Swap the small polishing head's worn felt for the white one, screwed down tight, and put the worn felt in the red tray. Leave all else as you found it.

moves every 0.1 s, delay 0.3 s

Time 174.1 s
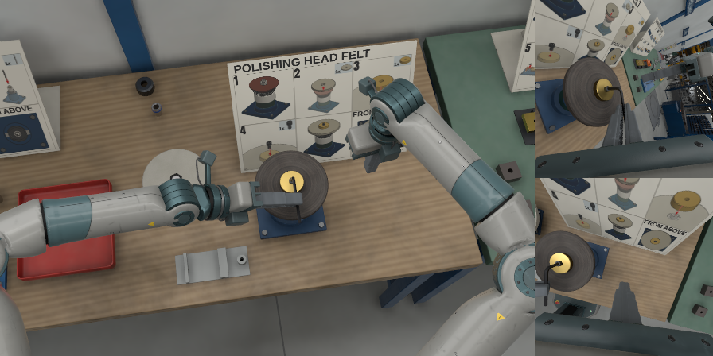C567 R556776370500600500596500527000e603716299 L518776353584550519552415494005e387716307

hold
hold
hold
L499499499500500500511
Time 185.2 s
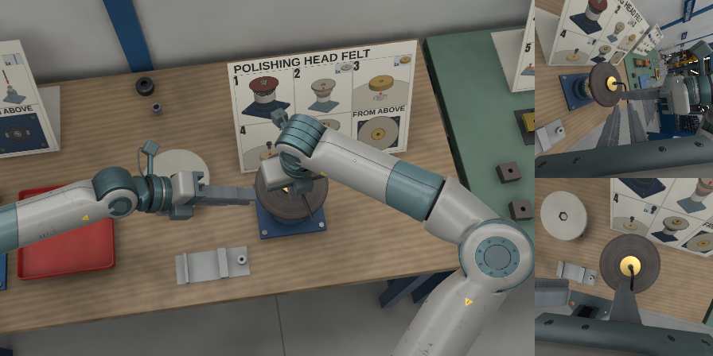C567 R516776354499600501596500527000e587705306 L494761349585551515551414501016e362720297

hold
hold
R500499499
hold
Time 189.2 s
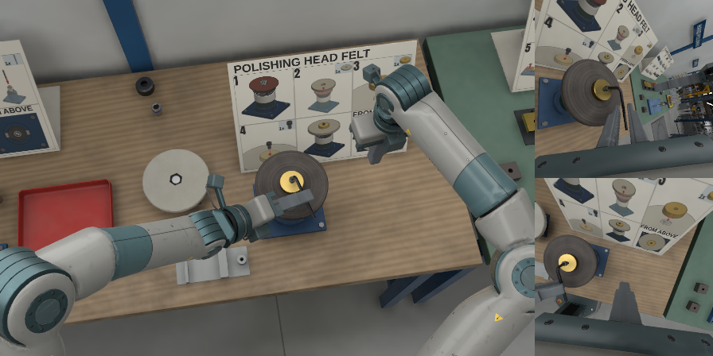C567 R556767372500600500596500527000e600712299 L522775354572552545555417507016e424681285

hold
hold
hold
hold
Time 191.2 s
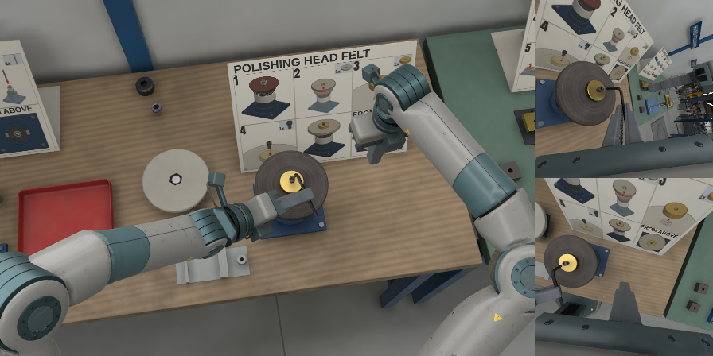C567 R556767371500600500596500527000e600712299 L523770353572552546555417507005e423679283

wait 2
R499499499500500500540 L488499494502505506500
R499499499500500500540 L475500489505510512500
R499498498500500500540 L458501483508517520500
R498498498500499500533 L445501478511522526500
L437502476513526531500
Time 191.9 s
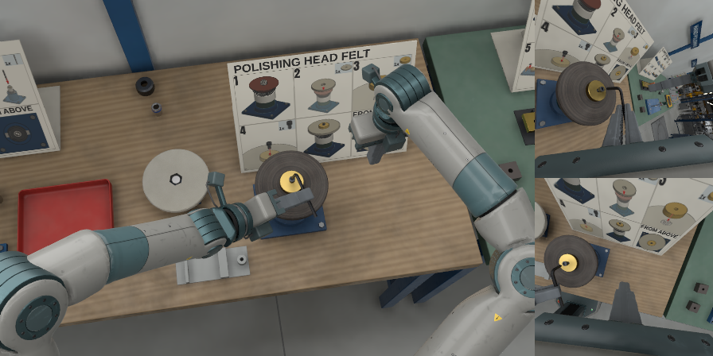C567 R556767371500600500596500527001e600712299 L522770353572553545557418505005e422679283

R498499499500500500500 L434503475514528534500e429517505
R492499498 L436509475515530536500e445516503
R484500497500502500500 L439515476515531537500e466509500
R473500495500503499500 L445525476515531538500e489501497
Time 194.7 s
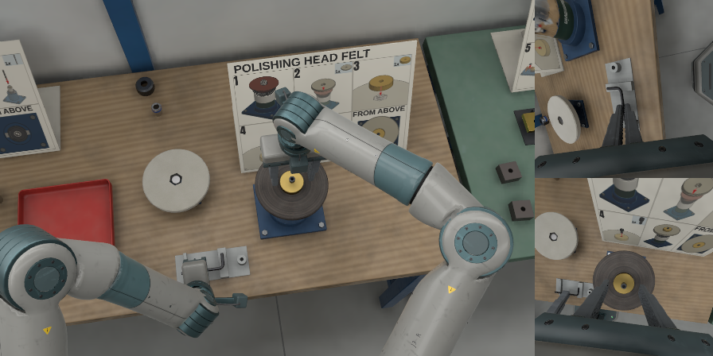C567 R515780365500600500599500514066e581708311 L465822326493587549512549414005e420694298

R499500498500500500460 L499500498500500500508
R499499498500500500460
R499499499500500500490
R499498499500500500490 L499498498
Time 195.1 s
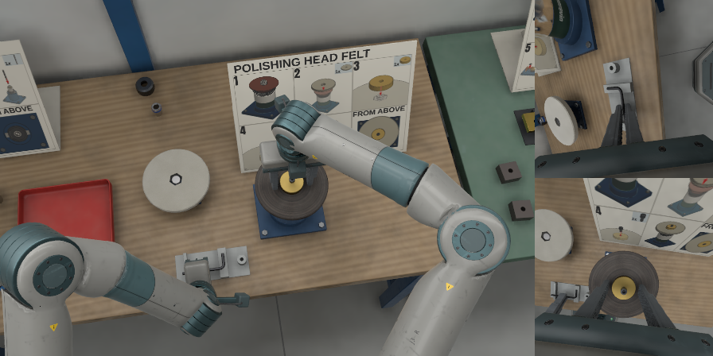C567 R515785366500600500599500514051e581710312 L465824327492587549512549414016e421695298

R499496499500500500490 L500490494
R499494499 L501481490500502500500
R499492499 L502474490496509502500
R499492498 L501471493492518504500e479473479
R499494498 L501470499489524505500e473474478
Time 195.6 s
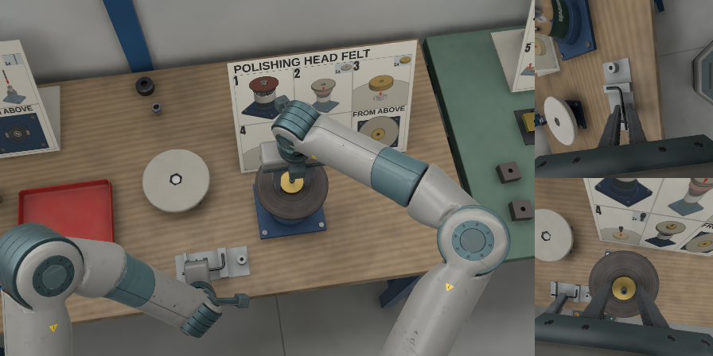C567 R515785366500600500599500514052e581710312 L465823326492587549512549414013e421695298

R499495499 L501470504488527505500e466482483
L503471507488528505500e455498495
L503471508488529505500e443518509
L501472508487531506500e437536521
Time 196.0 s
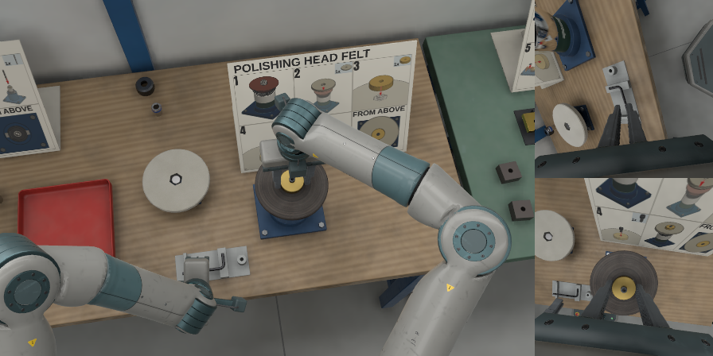C567 R515783366500600500599500514052e581709312 L465814324496590543496543410013e415686291

R499497499 L499472508486533506500e442548526
L498471508484535507500e454553528
L497468508483538508500e473546525
R500496498 L498469507484536507500
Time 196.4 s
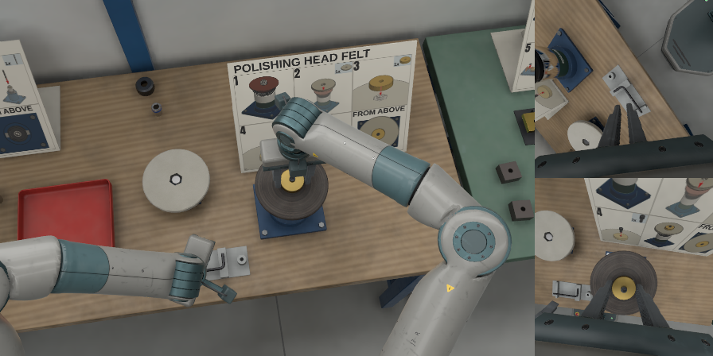C567 R515783366500600500599500514052e581709312 L467804327503596529463528412013e398689292

R500494498 L498474505487530506500
R500491498 L499483503491520504500
R499488498 L499491501
R499488498
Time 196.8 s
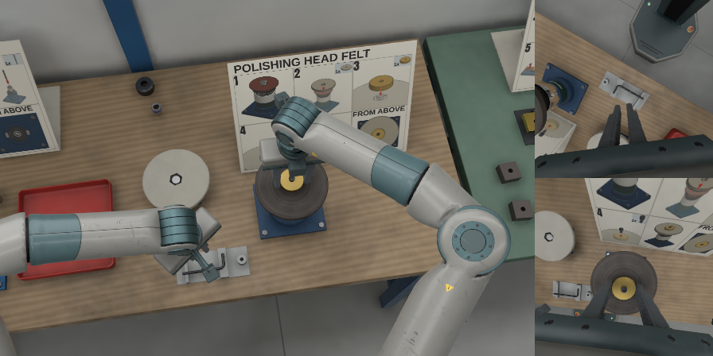C567 R515783366500600500599500514052e581709312 L466793330503600509427508432013e386704299

hold
hold
R499497499
hold
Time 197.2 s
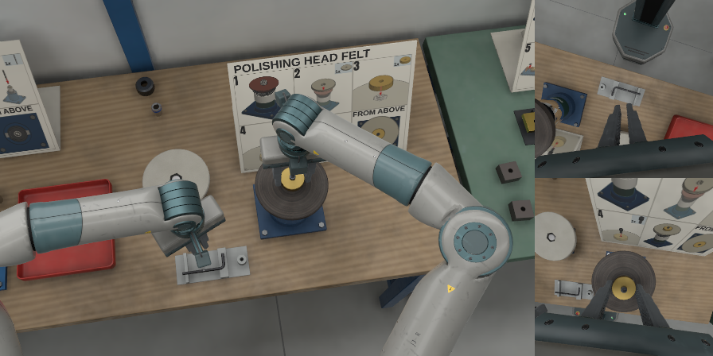C567 R515780366500600500599500514052e581708311 L466789331500600500416500445013e387706302

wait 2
R511498498 L500499503500502500526
R525497497 L502499508500505500500
R543496497e529506485 L504499514500507500500
R556495496e536508480 L507499518501509500500
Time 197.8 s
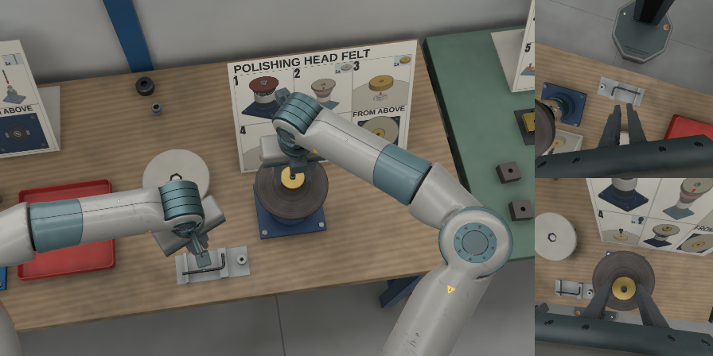C567 R515779366500600500599500514052e581707311 L466789331500600500416500445013e387706302

R565496496e540511477 L508499522501510500500
R567499495e541515476 L509500526500512500500
R562511495e537520479 L509500530500513500500
R554525496e533524483 L510499532500514500500
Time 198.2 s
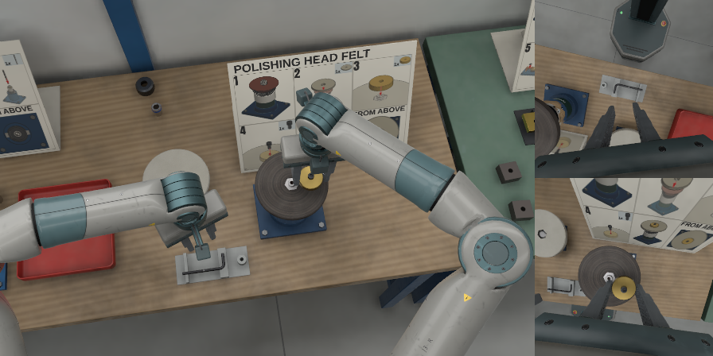C567 R528778365500600500599500514052e590709306 L467789336500600500413500452039e389708303

R540542497e528533491 L511499532501514500500
R527554498e522538498 L512499531501514500500
R514564498 L513500528501514500500
R505566498 L515500525501513500500
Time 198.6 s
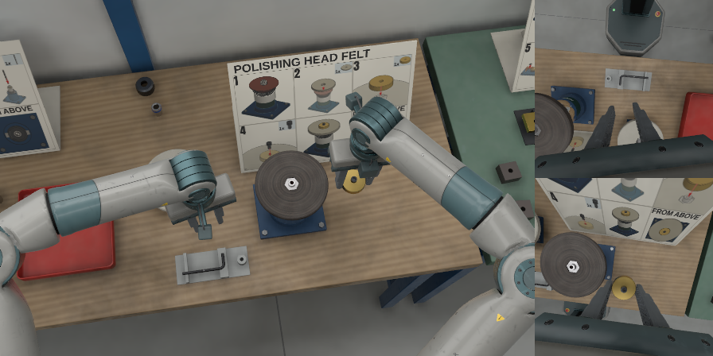C567 R550782364500600500599500514052e604715298 L471789346500600500406500465039e395713307

R501564498 L516499519501510500500
R499559498e502525508 L517499514501506500500
R499548498e500519507 L517498510
R499535498e499514506 L516498506
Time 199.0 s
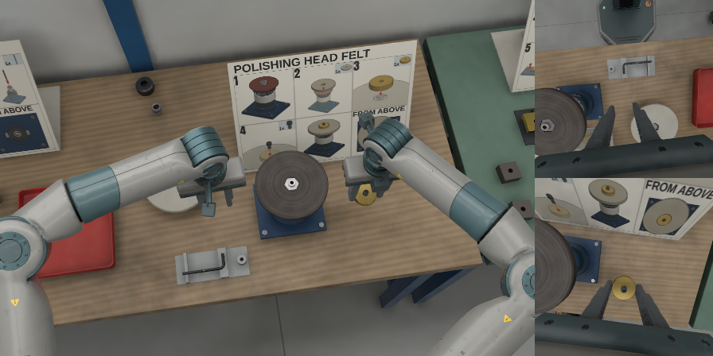C567 R557803364500600500599500514052e610728298 L475789356500600500402500481039e403718311

R499525498e499511505 L513499503
R499518498e499508504 L510499501
R499511498
R499504499 L502499499
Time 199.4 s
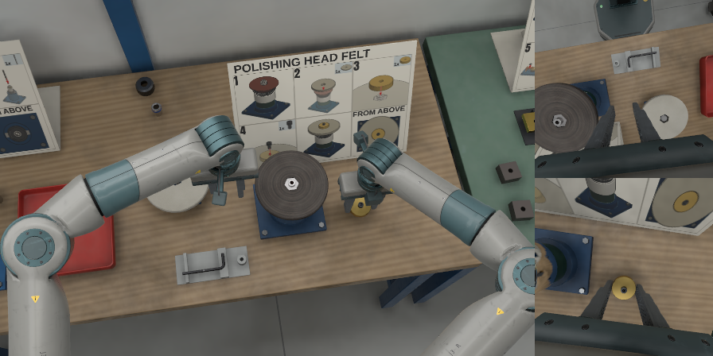C567 R557821364500600500599500514052e611735300 L482789361500600500401500487039e411720312

hold
hold
R499499499501500500514
hold
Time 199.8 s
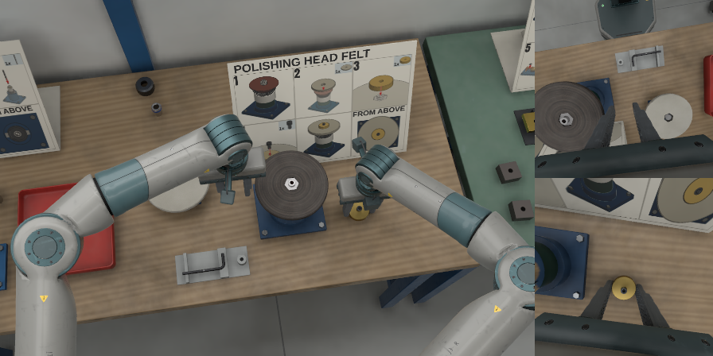C567 R557826364500600500599500514052e611737301 L484789361500600500401500487039e414720312

hold
hold
R499494499
R499485499
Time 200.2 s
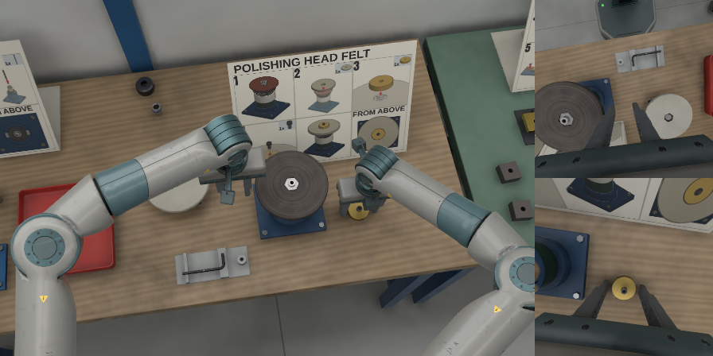C567 R557827364500600500599500514066e611737301 L484789362500600501401500487039e414720312

R499472500
R499459501
R496450504e494480499
R493445508e488477504
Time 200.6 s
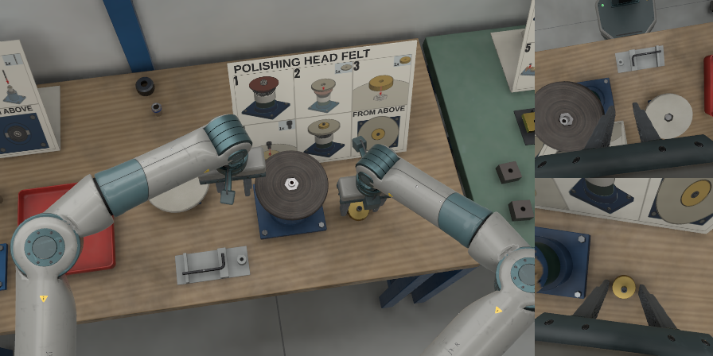C567 R557824364500600501599500514066e611737301 L484789362500600501401500487039e414720312

R489444512500500500474e484476507
R487445513e481476509
R484452511
R481462507
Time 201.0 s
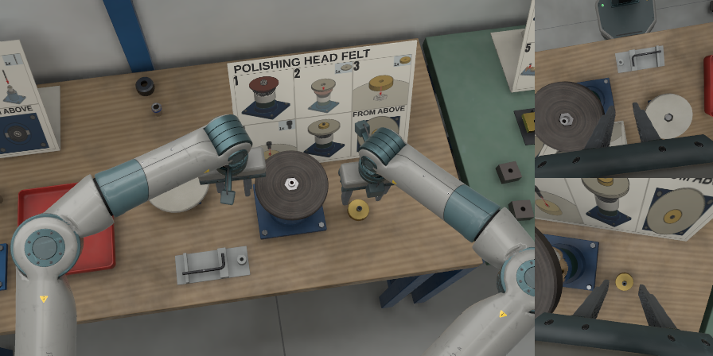C567 R556807366500600501599500514066e610731300 L484789361500600501401500487039e414720312

R479474503
R479484500
R481492498 L502499499
R484496498 L506499499
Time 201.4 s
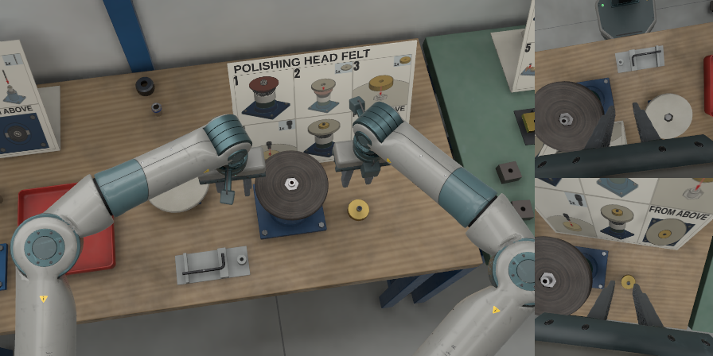C567 R550792370500600501599500514040e604723302 L484789361500600501401500487039e414720312

R487498497 L510498499499500499500
R488499497 L511499499
R489499497 L509499500
R490499498 L507499500500500500500
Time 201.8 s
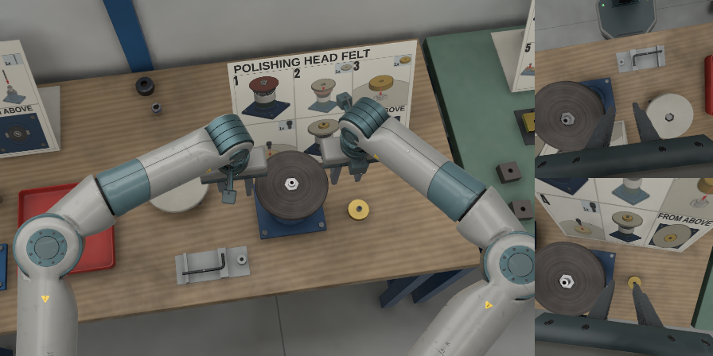C567 R544789370500600501599500514040e600720304 L486789362500600501401500487039e415720312

R491499498 L507499500
R491499498
R492495498 L506495499
R493487499 L505488499
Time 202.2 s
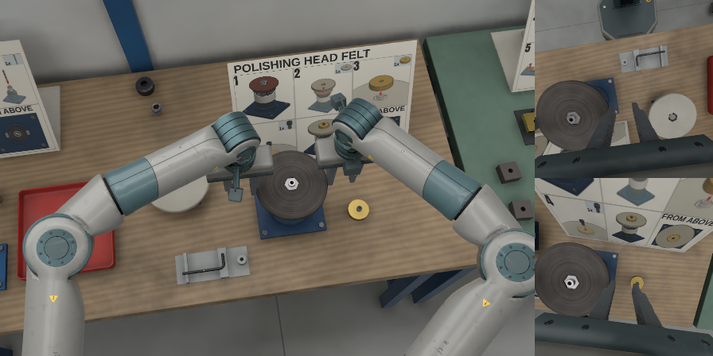C567 R542789369501600501599499513037e599720305 L488789362500600499401500487037e418721313

R493481499e494492501 L505482499
R493478498500500502500e494491500 L505479499
R492483498e495493500 L506483499
hold
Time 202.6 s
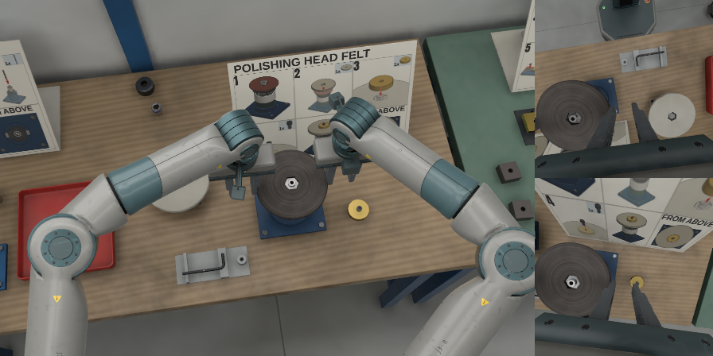C567 R542788369502600501599498513035e598719306 L488787362498600499401498487035e420721313

R493494498 L507495498
hold
hold
hold
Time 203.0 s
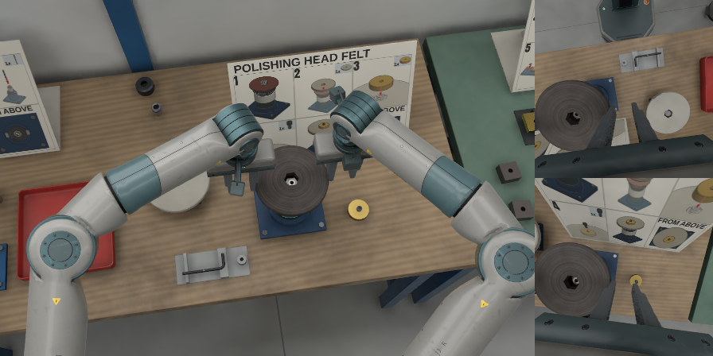C567 R542783370502600501599498513035e597716305 L488783362498600499401498486035e421718311

R484493497 L499493497
R475489496 L490489497
R463488494 L478488496e475492497
R453491493 L468491494
R443495492 L457494493
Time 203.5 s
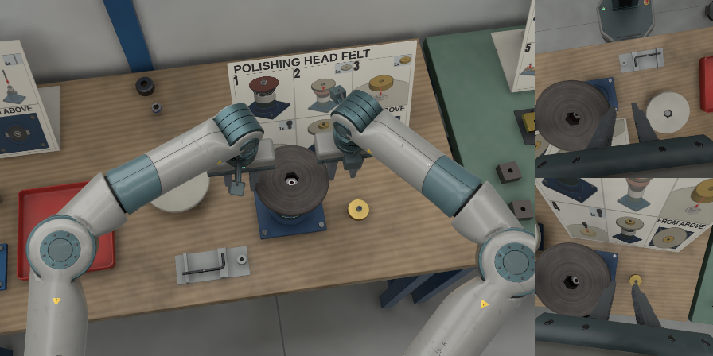C567 R541783370502600501599498513035e597716305 L488782362498600499401498486035e421718311

R435497492e463491520 L450497492
R430498491e458490521 L445498492
R427498491e454490521 L442498491
R426498490e452492520 L441498491
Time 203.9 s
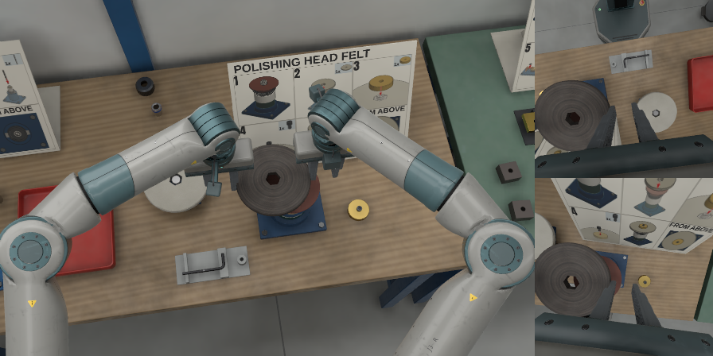C567 R530780368502600501599498513035e590713309 L476780361498600500401498486035e409715310

R426498490e450494519 L441498491
R426500490e448496518 L441500491
R426502490e447499517 L441501491
R426506490e445501516 L441505492
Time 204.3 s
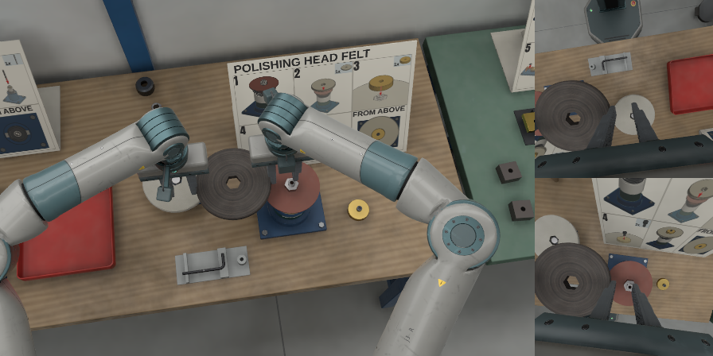C567 R508780366503600501599497513035e575709315 L454780359498600500401498486035e388714306

R426509490e445504515 L441508492500500498500
R428512490e444507514 L442512492
R429515491e444510513 L443515492
R429517491e443513511 L444517492
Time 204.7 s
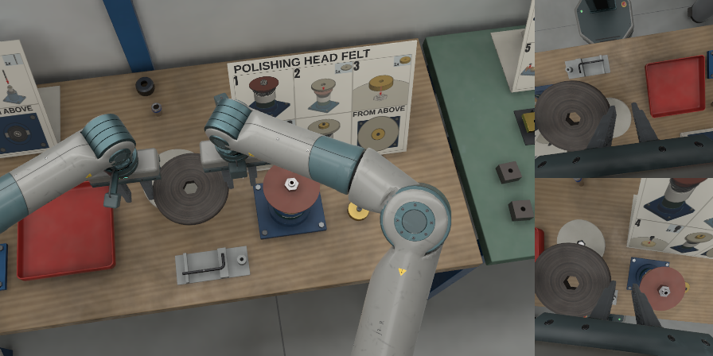C567 R486781364503600500599497513035e557707320 L432781356498600500401498486035e370715299

R430519491e442514509 L445518492
R430519490 L445518492
R430519490 L445518492
R430519490 L445518492e467519476
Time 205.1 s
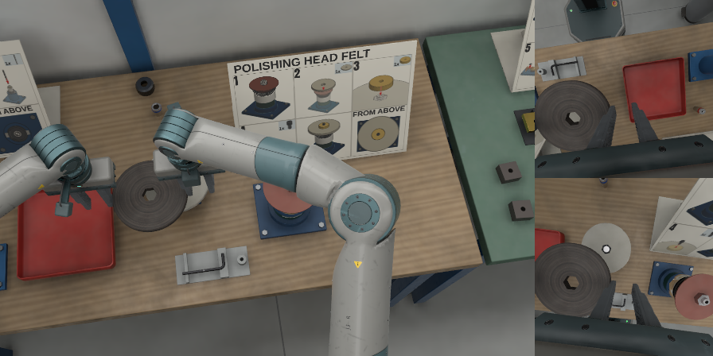C567 R464786362503600500599497513035e538709324 L410786354498600500401498486035e354720291

R430520490 L445519492e470517475
R431521490 L446520493
R433523490 L448522493
R437526491 L452525494
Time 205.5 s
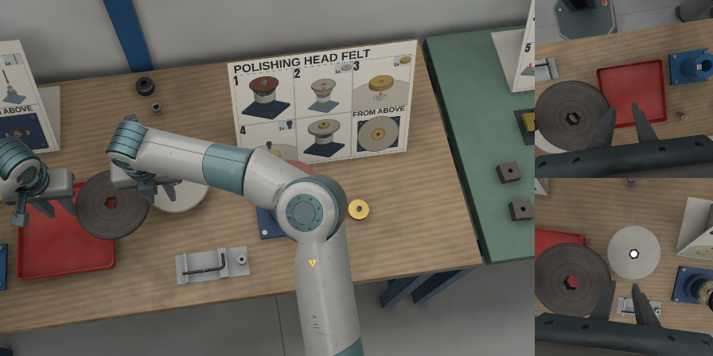C567 R442793359503600500599497513035e518714325 L388793351498600500401498486035e340726282

R443529491 L458528494
R454530492501499504500 L469529496
R465529494e468525493 L480529497
R477525495 L492524498
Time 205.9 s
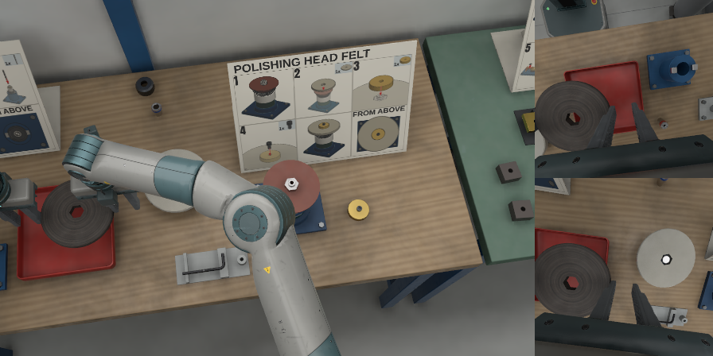C567 R421801357503600500599497513035e497723323 L368801349499600500401498486035e331732273

R486519496 L501519499
R491512496 L506511499
L508504500
hold
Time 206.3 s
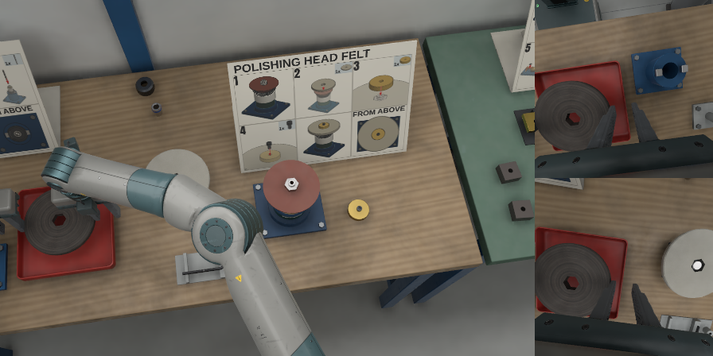C567 R410811356503600500599497513035e486731321 L356812348498600499401498486035e326739269

hold
hold
R494505498 L508504502
R494511499 L508511503e503504506
